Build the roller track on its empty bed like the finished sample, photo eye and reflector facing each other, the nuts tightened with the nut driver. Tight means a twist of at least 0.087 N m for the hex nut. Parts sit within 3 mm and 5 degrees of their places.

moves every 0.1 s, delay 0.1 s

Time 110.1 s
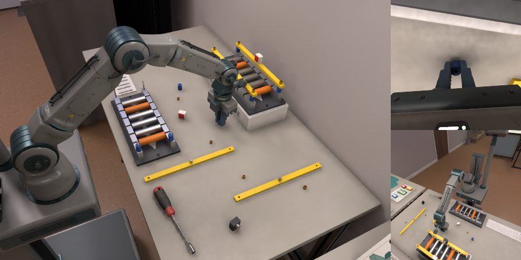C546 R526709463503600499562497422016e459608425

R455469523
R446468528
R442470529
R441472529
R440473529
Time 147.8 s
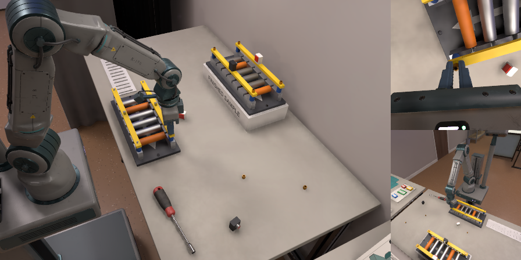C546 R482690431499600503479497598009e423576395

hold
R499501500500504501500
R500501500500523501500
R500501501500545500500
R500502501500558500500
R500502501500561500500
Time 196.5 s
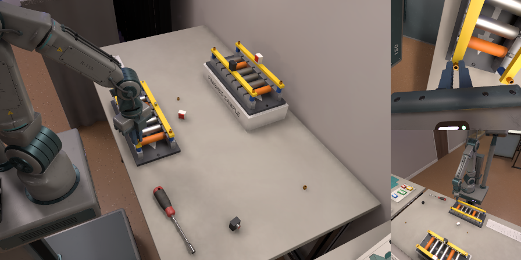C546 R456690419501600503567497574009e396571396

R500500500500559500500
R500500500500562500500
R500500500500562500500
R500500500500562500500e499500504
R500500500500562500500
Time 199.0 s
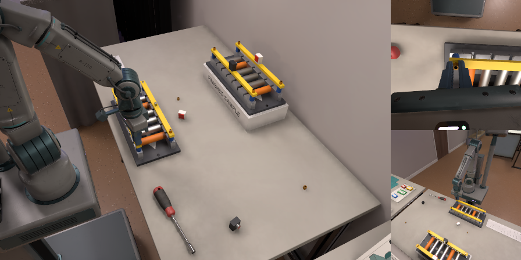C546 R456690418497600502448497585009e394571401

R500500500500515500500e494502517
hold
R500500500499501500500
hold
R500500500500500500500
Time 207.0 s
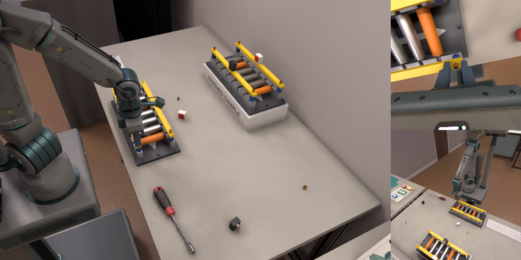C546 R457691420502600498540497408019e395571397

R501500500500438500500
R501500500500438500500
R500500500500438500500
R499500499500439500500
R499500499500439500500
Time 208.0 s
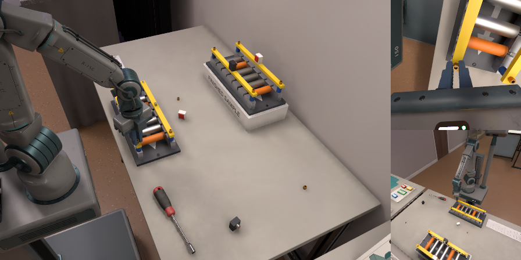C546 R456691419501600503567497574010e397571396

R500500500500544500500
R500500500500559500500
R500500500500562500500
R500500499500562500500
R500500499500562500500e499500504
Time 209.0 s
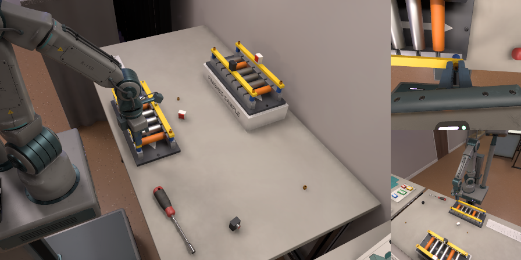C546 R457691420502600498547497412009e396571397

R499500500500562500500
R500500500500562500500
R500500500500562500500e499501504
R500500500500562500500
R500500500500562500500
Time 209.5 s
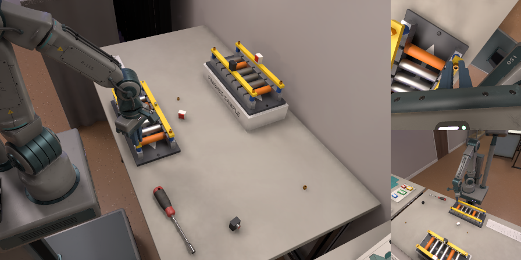C546 R457691419499600497443497418009e396571397

R500500500500562500500
R500500500500562500500
R500500500500562500500
R500500500500562500500
R501500500500562500500
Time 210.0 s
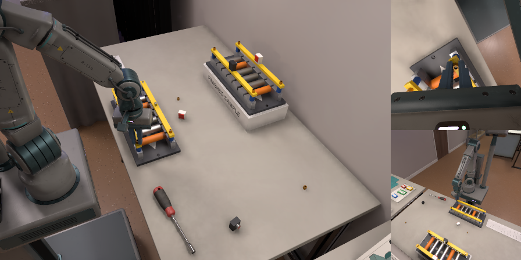C546 R457691418496600499401497512009e396571398

R501501500500560500500e499500505
R501501500500549500500
R500501500500537500500
R500501501500530499500
R500500501500528499500e496501510
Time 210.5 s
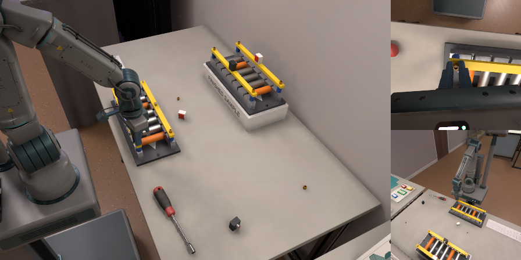C546 R456691418497600502445496583009e395571400

R500500501500522500500e495502517
R500500500500512500500
hold
hold
R500500500500500500514
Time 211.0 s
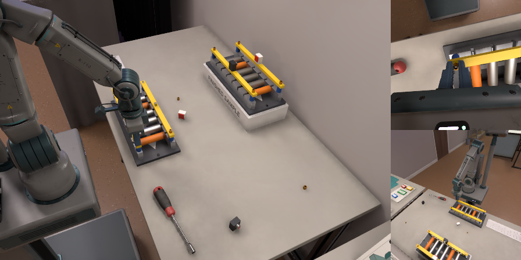C546 R456691418498600503468497595009e393572406

R500500500500500500510
hold
hold
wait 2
R500500500500500500511
hold
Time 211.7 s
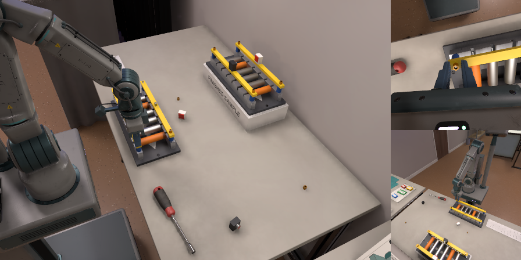C546 R456691418498600503468497595019e393572406

hold
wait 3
R501500501
R505498502501498499500
R512493504502495498500
R521487506504490497500
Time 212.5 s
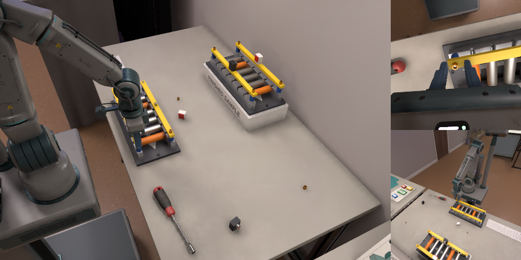C546 R457691419499600503467497594030e393572405

R530481509506486495500
R539476510507483492500
R548471509508480490500
R556468506508477489500e524501467
R563467501507475487500
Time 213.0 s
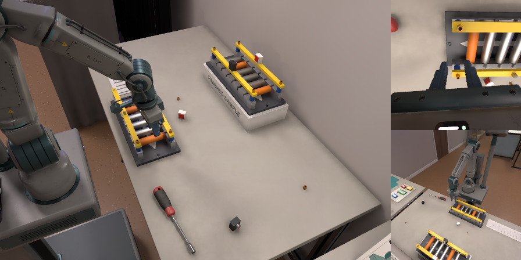C546 R473680423507599514444492582030e399571396

R568468497505474486500e535506467
R573470490503473484500e540510468
R578477483501472484500e545514471
R581486476498473483500e549519476
R582496470494473483500e553523481
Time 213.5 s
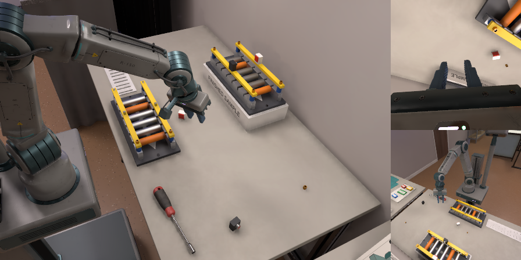C546 R509665421520594528412505547030e418575379

R581506465490473484500e555527486
R578517463486472485500e556531493
R574526463482472486500e555535500
R569532464479472487500e553537507
R563536466477472489500e549539513
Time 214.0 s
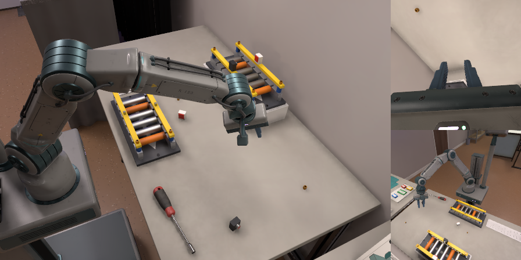C546 R550670404531592523406533497030e446590374

R556537470475472491500e545540518
R550535476473473493500e540540522
R544531481473473494500e534538524
R538527487474474496500e529537525
R532523492475476497500e523534525
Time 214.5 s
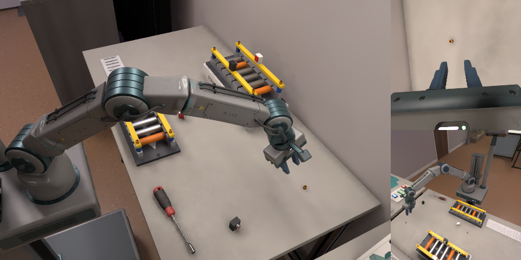C546 R578687390538593500427530439030e469611383

R527517497477479498500e518530524
R522513500480482498500e514525521
R517509501484485499500e510520517
R512506502488489499500e507515513
R507503502492493500500e504509509
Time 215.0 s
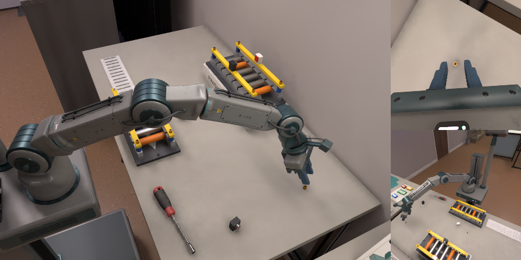C546 R592696389544588481456503410030e478626394

R503501501
R501500500499499500500
hold
hold
R500501500
R500508500500501500500
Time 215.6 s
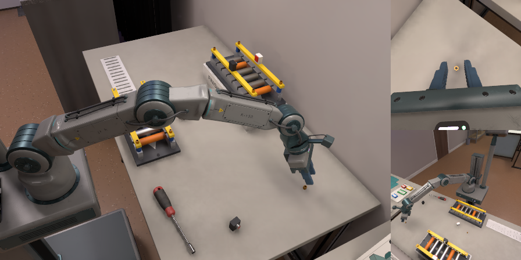C546 R594697389546586478462497408030e479628396

R500516500500502500500
R501523501500503499500
R501526501500503499500
R500523501500502500500
R500516500
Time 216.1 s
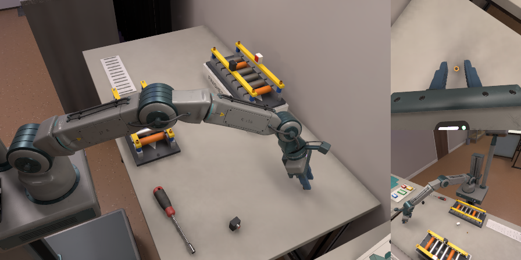C546 R594705390545586476458497409030e480632397

R500508500
R500503500
hold
R500500500501500500470
hold
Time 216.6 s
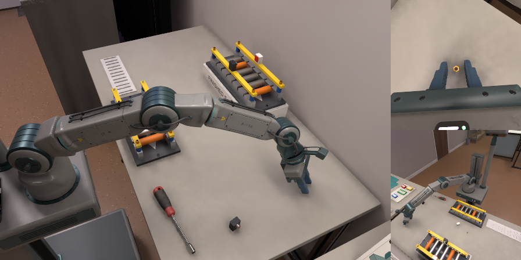C546 R594710390545586476458497409030e481634398

hold
hold
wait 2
R495491505499496500500
R489483511499490500500
R476474523500479500500
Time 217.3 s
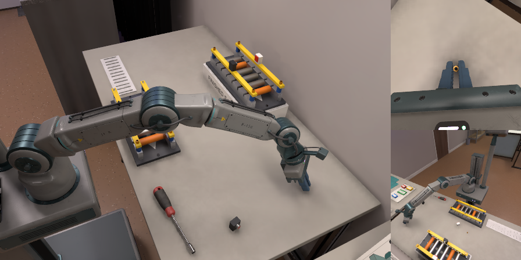C546 R593709390545586477459497409009e481633397

R464474533501469500500
R453473542501462500500
R448475548500458500500
R445477550500456501500
R444479550500456501500
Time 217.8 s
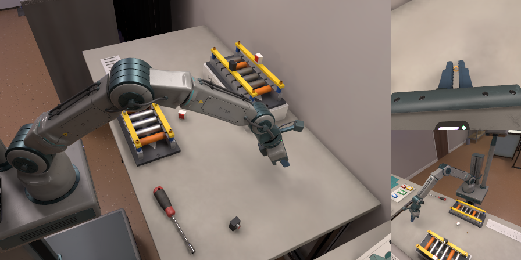C546 R574696408552586503512497401009e466606388

R443481551501456501500
R443482552501455501500e485495461
R443483550500455501500e491501465
R442484548500456501500e495505472
R440486547501456501500e500507479
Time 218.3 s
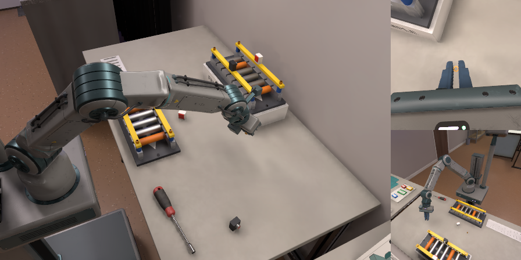C546 R545687433535586537578496437009e456599370

R439488546501456501500
R439489544501456501500
R439489543500456501500
R439490543500457501500
R440490542500457501500
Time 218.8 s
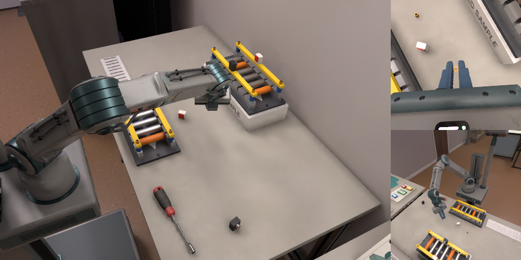C546 R513680456499586550600496509009e458602365

R441491542500457501500
R441491541500458501500
R441492542500460500500e520516537
R442493543500461500500e518516544
R443495542500462501500
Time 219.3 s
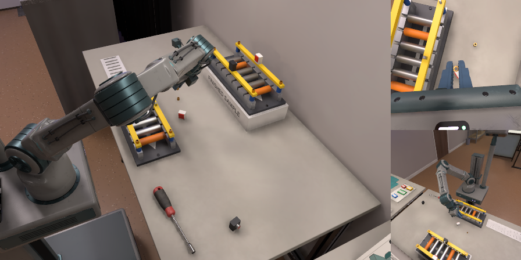C546 R482676476465586536567497574009e466608378

R444497541500463501500
R445502538500468500500
R450507535501475500500
R465515524501486500500
R482518513
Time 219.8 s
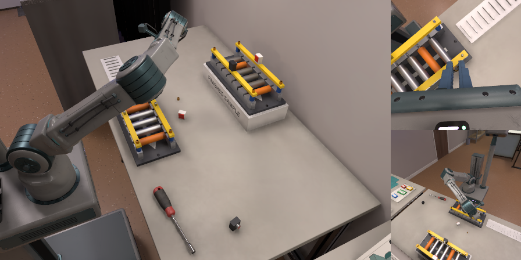C546 R453676495451586510514497599009e471615405

R494513504500500500500
hold
R500501501500500500500
hold
R501502500
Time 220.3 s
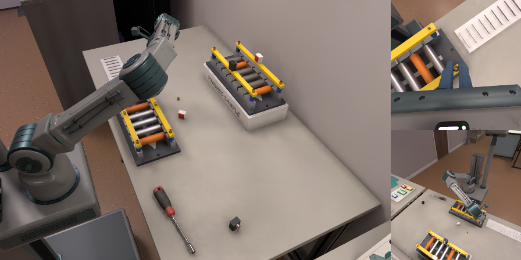C546 R448681499450586508510497599009e471617410

R500509500
R499517500
R499519500
R500515500
R501508500500500500500
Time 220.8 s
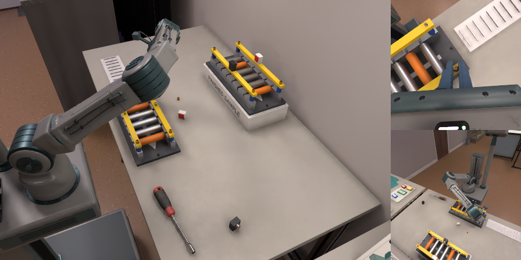C546 R448686499450586508510497599009e472619410

R501503500
hold
hold
R501501502500523500500
R501501503500545500500e488471466
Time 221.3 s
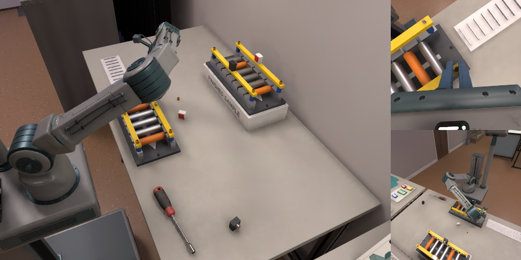C546 R448688499450586508511497599009e473620410

R502500504500557500500
R502499503499558500500
R503498503499558500500
R504497502499555500500
R504496501500536500500
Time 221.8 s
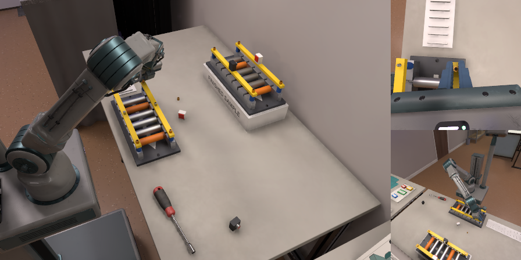C546 R449688501479586547589497545009e459599397

hold
hold
hold
R500500500
hold
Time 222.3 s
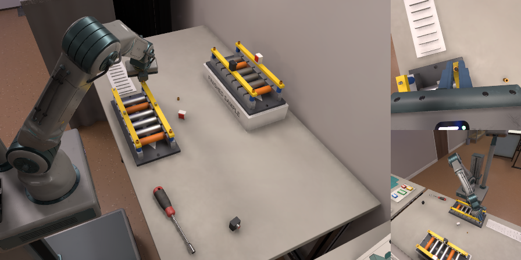C546 R450688502490586550597497525009e447589399

R500500499500500500500
hold
R500500499500500500514
R500500499500500500513
hold
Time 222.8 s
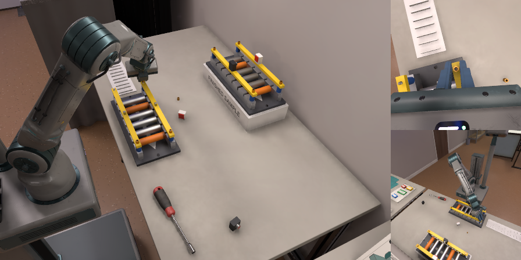C546 R450688502490586550597497525024e447589399

R500500500
R500499500499497500500
R500499501497489499500
R500499501495479498500
R499500500493468496500
R499501499492461495500
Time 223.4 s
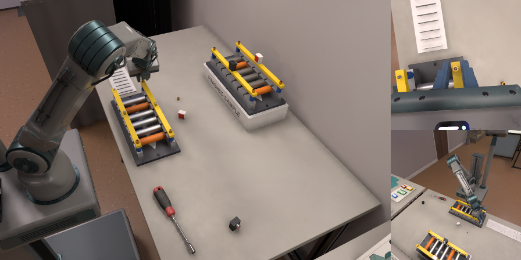C546 R450688501484588545592497539022e452593399

R498501499492458493500
R499502499492458492500
R499502498494457490500
R500502498496457490500
R501502498497457489500
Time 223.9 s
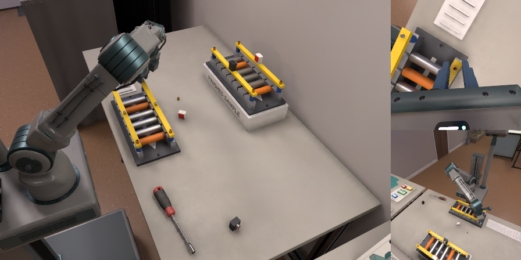C546 R449689500473595516542496591022e462604409

R501501498499458489500
R501501499500458489500
R502501499502458489500e502505506
R502501500504458490500
R501500499504462491500
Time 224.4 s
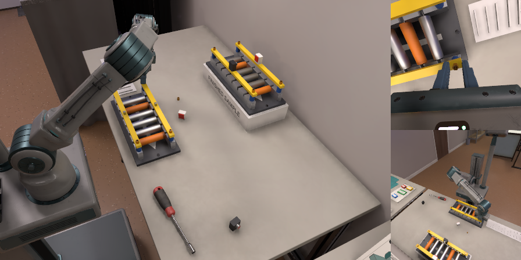C546 R450690499487599499468496595022e462608416

R500500499504471493500
R500500500503481496478
R501500500502491499500
R500500500500497500500
hold
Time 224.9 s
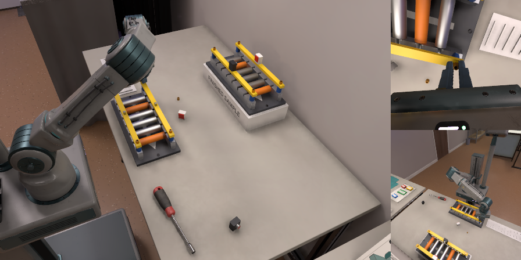C546 R451690498497600502429497570009e463608415

R500500500500500500500
hold
hold
R500500500500523500500
R500500500500546500500e487486502
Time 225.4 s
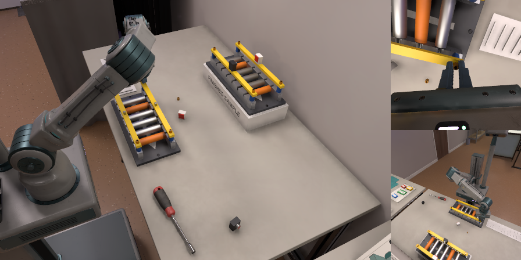C546 R451690498497600502430497571009e463608415

R500500500500557500500
R500500500500558500500
R501500501500558500500
R501500501500558500500
R501500501500558500500e481485507
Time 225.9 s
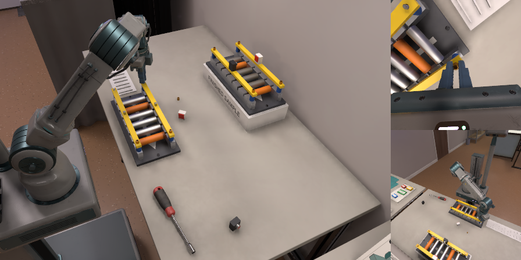C546 R451690499499600503522497597009e455600417

R501500501500558499500
R501500501500558500500
R501500501500558500500
R501500501500558500500e482490507
R501500501500558500500
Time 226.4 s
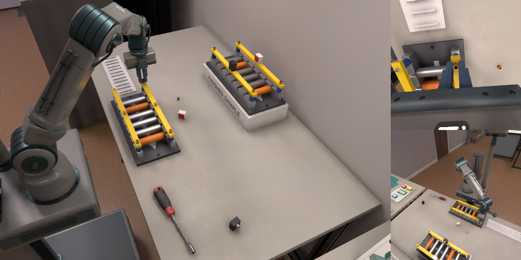C546 R450690499502600502595497532009e444592420

R501500501500558500500
R501500501499558500500
R501500501500558500500
R501500501500558500500
R501500501500558499500e487496506
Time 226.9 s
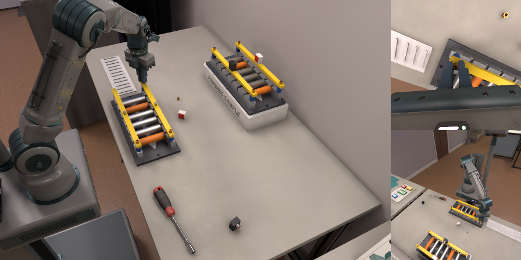C546 R451690500502600499576498435009e435588424

R501500501500558499500
R501500501500558500500
R502501501500558500500
R502500501500558500500
R501500500500558499500
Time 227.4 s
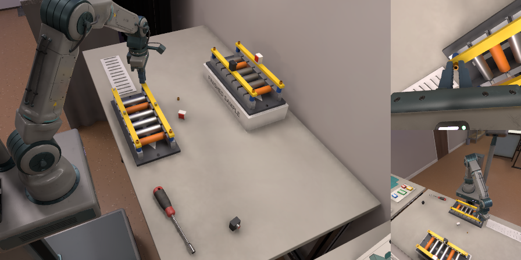C546 R452690500500600497484497401009e428586427

R501500500500558499500
R501500500500554500500
R501500500500535500500
hold
hold
